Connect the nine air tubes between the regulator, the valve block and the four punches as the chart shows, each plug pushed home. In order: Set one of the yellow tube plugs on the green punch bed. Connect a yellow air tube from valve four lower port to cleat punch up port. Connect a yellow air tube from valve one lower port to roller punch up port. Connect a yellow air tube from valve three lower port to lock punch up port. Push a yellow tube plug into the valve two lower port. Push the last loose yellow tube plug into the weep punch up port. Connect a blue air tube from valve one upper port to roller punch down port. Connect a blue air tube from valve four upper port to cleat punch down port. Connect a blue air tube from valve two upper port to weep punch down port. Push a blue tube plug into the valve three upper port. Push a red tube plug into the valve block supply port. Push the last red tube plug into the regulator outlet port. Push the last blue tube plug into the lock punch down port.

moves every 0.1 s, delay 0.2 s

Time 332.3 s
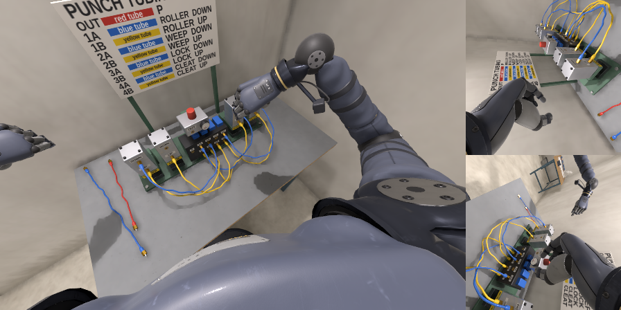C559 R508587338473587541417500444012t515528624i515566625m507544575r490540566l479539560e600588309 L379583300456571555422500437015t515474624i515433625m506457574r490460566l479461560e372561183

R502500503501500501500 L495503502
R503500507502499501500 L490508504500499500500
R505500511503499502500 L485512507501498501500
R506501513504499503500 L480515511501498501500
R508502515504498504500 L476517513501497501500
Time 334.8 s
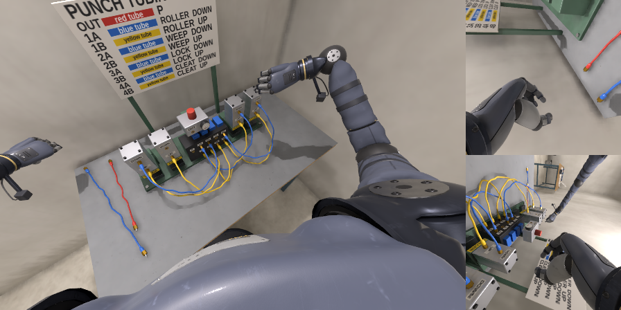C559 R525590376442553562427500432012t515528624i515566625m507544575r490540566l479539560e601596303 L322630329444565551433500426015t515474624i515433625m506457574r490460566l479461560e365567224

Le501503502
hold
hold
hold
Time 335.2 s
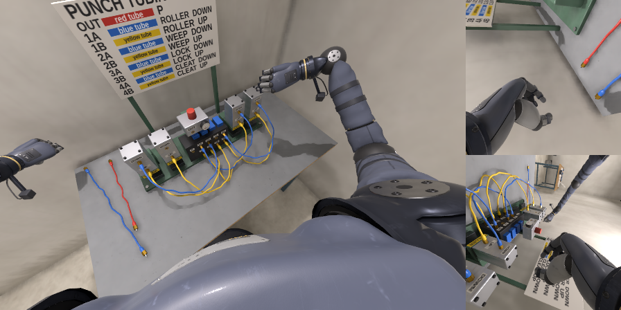C559 R526591379440550563428500431012t515528624i515566625m507544575r490540566l479539560e600596303 L318634331443564551433500425015t515474624i515433625m506457574r490460566l479461560e367572228

hold
L499500501
R501500500
hold
L500499500
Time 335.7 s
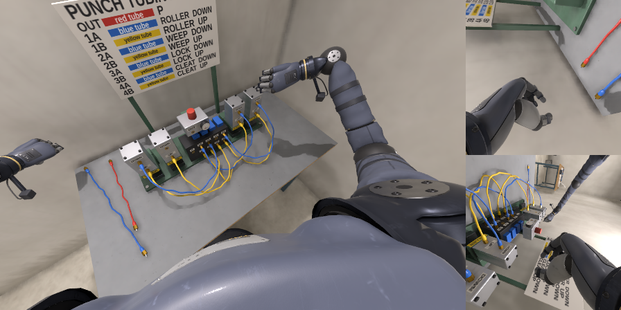C559 R526591379440550563428500431012t515528624i515566625m507544575r490540566l479539560e600596303 L318634331443564551433500425015t515474624i515433625m506457574r490460566l479461560e367572228

hold
hold
R500502500e500502501 L500502500e499501499
R500507500e500508501 L500507500e499507499
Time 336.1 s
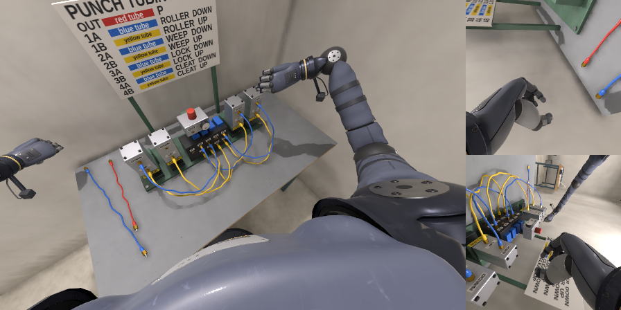C559 R526591379440550563428500431012t515528624i515566625m507544575r490540566l479539560e600596303 L318634331443564551433500425015t515474624i515433625m506457574r490460566l479461560e367572228

R500514500e500514501 L500514500e500514499
R500520500e500519500 L500520500e500520500
R500526500e499523499 L500526500e501524501
R500527500e499524499 L500527500e501525501
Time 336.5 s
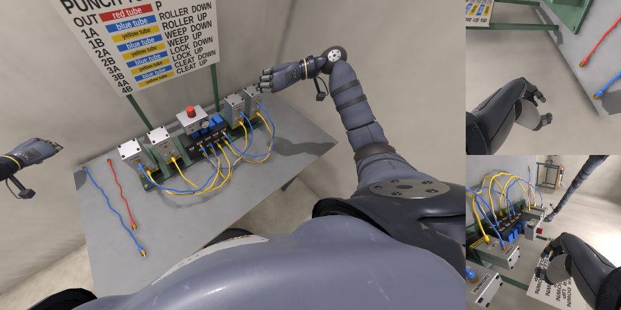C559 R526590379440550563428500431012t515528624i515566625m507544575r490540566l479539560e600596303 L318633331443564551433500425015t515474624i515433625m506457574r490460566l479461560e367572228

R500524500e500522499 L500524500e501524501
R500520500e500520500 L501520500e500521500
R500518500e500519501 L501518500e500519500
R500519500e500520501 L500519500e500519500
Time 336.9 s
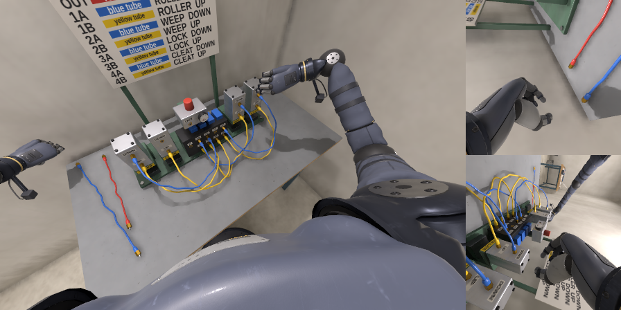C559 R526592379440550563428500431012t515528624i515566625m507544575r490540566l479539560e600597303 L318635331443564551433500425015t515474624i515433625m506457574r490460566l479461560e367573228

R500520500e500521500 L500520500e500520500
R500520500e500520500 L500520500e500520500
R500518499e500519501 L500518500e500518499
R500513499e500517502 L500512500e498515498
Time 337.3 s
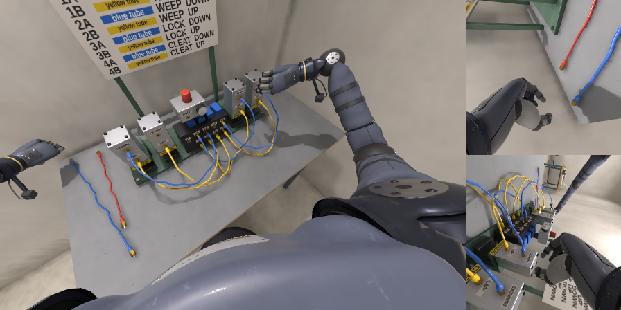C559 R526592379440550563428500431012t515528624i515566625m507544575r490540566l479539560e600597303 L318635331443564551433500425015t515474624i515433625m506457574r490460566l479461560e367573229

L500505500
hold
hold
hold
